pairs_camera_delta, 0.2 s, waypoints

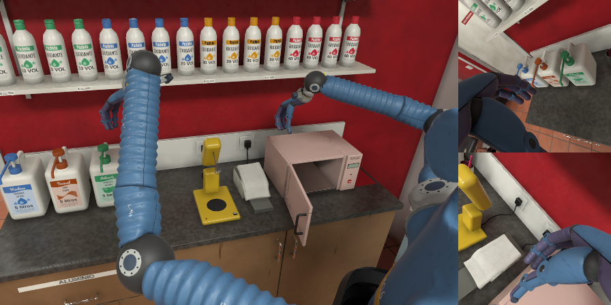R 240 -101 1391, -12 95 30, -55 -32 77, 41, tips 15 13 144, 23 69 142, 6 69 142, -10 69 137. L -303 -69 998, -3 87 50, 87 27 -42, 116, tips 15 27 139, 23 -111 142, 6 -111 142, -10 -112 137. Camera 1821, 3 -87 -50

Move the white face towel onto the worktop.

R: position x=-18 y=+26 z=+28 rotation rx=-0.9 ry=+3.4 rz=+1.0 grip=+1 thumb thumb_x=+0 thumb_y=+0 thumb_z=+0 index index_x=+0 index_y=+0 index_z=+0 middle middle_x=+0 middle_y=+0 middle_z=+0 | L: position x=+0 y=+0 z=+0
